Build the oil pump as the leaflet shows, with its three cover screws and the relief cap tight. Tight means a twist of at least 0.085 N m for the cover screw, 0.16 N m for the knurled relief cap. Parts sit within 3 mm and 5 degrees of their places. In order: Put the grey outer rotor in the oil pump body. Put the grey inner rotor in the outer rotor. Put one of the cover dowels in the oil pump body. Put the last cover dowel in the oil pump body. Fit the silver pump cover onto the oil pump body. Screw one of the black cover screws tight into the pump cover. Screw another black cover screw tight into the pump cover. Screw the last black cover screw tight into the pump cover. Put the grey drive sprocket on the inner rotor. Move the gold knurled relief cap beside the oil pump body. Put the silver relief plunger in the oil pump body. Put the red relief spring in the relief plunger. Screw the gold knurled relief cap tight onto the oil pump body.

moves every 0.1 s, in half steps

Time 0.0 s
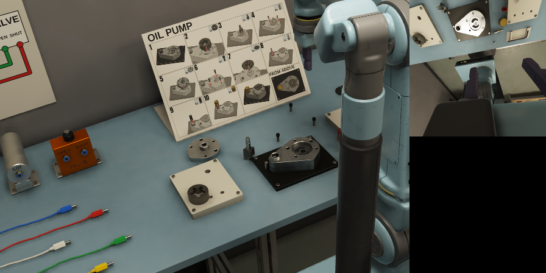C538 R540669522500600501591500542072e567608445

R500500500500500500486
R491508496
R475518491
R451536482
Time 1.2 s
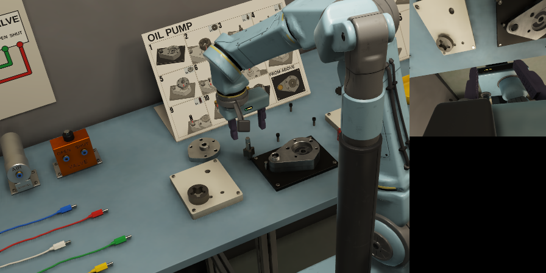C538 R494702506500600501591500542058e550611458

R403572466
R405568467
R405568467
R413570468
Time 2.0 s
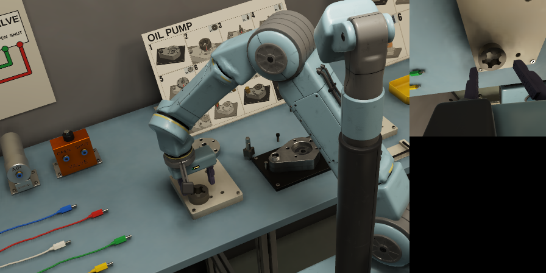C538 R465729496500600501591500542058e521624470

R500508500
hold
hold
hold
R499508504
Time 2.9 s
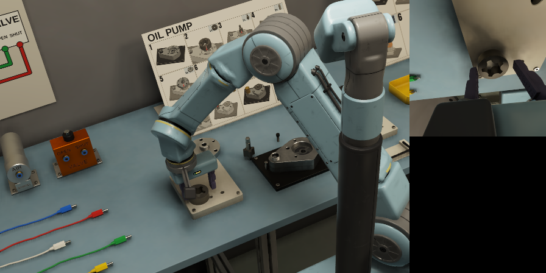C538 R465733497500600501590500543058e519626472

hold
R500500500
R500500500500500500460
R500500500500500500460
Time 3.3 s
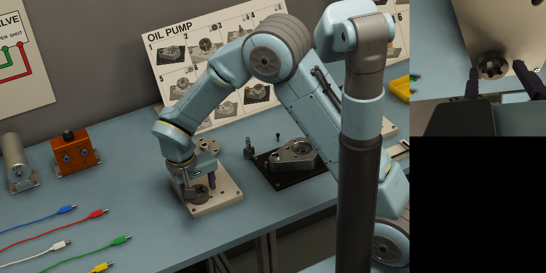C538 R465733497500600501590500543054e519626472

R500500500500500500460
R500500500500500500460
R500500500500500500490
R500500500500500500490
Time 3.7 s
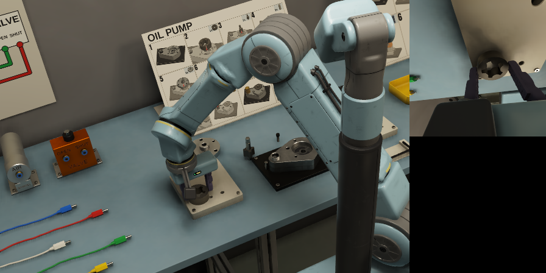C538 R465733497500600501590500543049e519626472

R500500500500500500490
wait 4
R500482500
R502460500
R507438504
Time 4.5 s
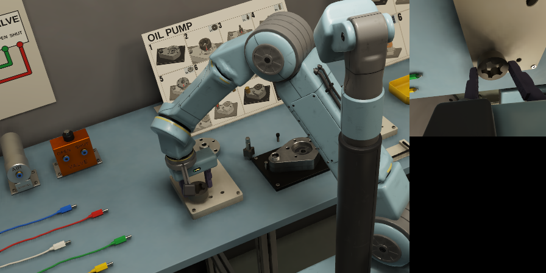C538 R465729497500600501590500543049e521625471

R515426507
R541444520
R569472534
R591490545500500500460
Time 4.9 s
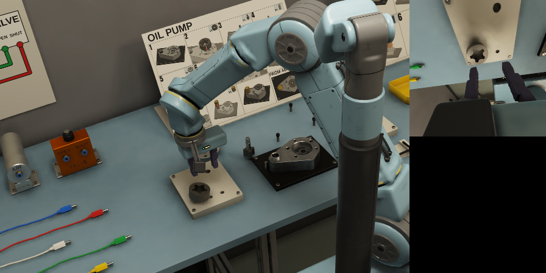C538 R475718501500600501590500543039e531619468

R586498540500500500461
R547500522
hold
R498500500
